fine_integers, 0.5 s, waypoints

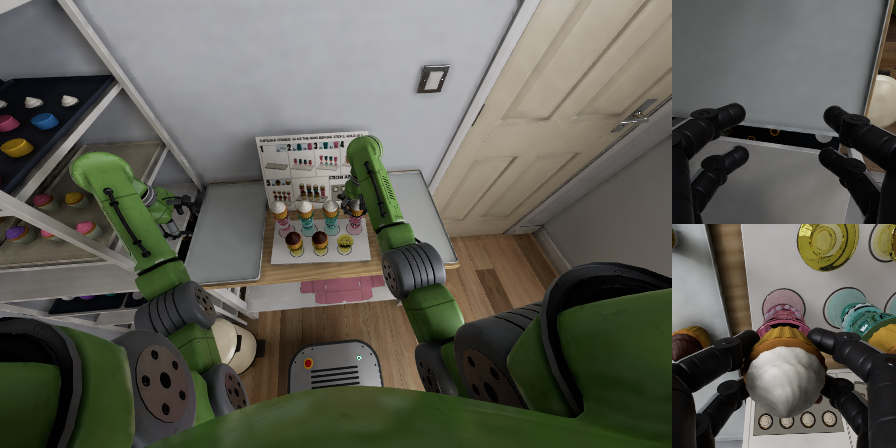R 570 -123 155, 6 -1 -100, 4 100 0, 33, tips 18 -24 146, 18 25 146, -18 26 146, -18 -24 146. L 510 407 229, 21 0 -98, -98 0 -21, 57, tips 18 36 147, 18 -36 147, -18 -36 147, -18 36 147. Base. Camera 104 -5 781, 54 -5 -84, -9 -100 0
57048,-12348,15484,669,30767,-77,3345,1817,-2450,14612,1842,2495,14649,-1842,2558,14647,-1842,-2409,14647,50971,40676,22901,-21083,21177,-2233,5664,1819,3634,14688,1842,-3630,14675,-1842,-3572,14679,-1842,3650,14689,0,0,0

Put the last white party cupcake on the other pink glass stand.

57045,-12345,15513,668,30764,-81,3862,1829,-2751,14619,1842,2792,14657,-1842,2851,14653,-1842,-2720,14671,50960,40668,22903,-21082,21177,-2220,5656,1822,3632,14692,1842,-3695,14617,-1842,-3586,14709,-1842,3707,14666,-18,2,0
